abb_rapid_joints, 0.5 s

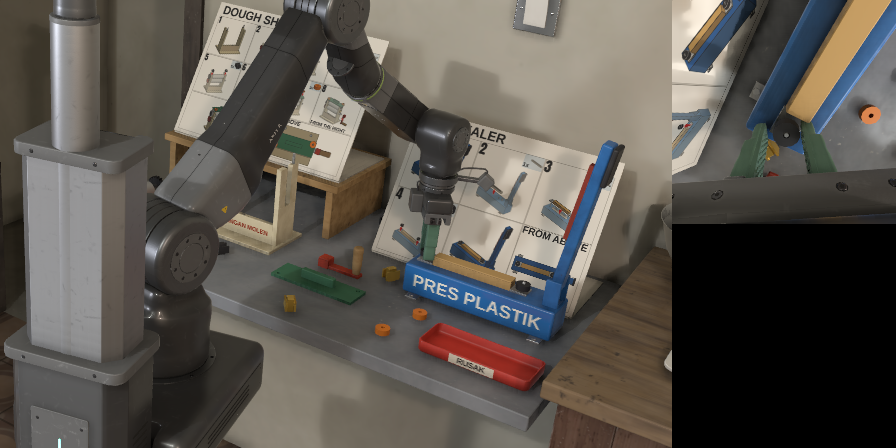R joints 23 52 71 0 57 46, 572 -289 84, 0 0 -100, -94 -35 0, 32. Torso joints 461. Base. Camera -1114 -568 866, 88 24 -40, 30 -95 10
MoveAbsJ [23.1,51.8,71.0,0.2,57.0,46.2], vmax, fine, tool0;
g_MoveTo 32.1;
Set_torso [460.5];
Set_base [0.0,0.0,0.0];

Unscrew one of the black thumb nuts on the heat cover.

MoveAbsJ [23.2,51.7,71.2,0.3,57.0,73.2], vmax, fine, tool0;
g_MoveTo 32.3;
Set_base [-0.1,-0.1,0.0];
